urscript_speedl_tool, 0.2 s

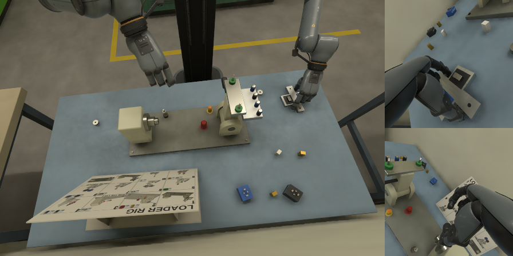R -113 445 352, 0 100 0, 46 0 -89, 19, tips 17 22 108, 26 70 109, 6 44 75, -13 40 67. L 421 735 452, -1 100 -2, 21 2 98, 57, tips 17 3 124, 28 -96 125, 6 -44 75, -13 -40 67. Base. Camera 752, -5 92 40, 100 5 0

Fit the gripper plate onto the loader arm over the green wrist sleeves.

speedl(in_tool([0.000, 0.000, 0.000, 0.00, 0.00, 0.00]), a=5) # right
rq_move(205) # right
set_thumb([0.000, 0.000, 0.000]) # right
set_index([0.000, 0.000, 0.000]) # right
set_middle([0.000, 0.000, 0.000]) # right
set_ring([0.000, 0.000, 0.000]) # right
speedl(in_tool([0.000, 0.000, 0.006, 0.00, 0.00, -0.04]), a=5) # left
rq_move(106) # left
set_thumb([0.000, 0.000, 0.000]) # left
set_index([0.000, 0.000, 0.000]) # left
set_middle([0.000, 0.000, 0.000]) # left
set_ring([0.000, 0.000, 0.000]) # left
set_base([0.000, 0.000, 0.00])
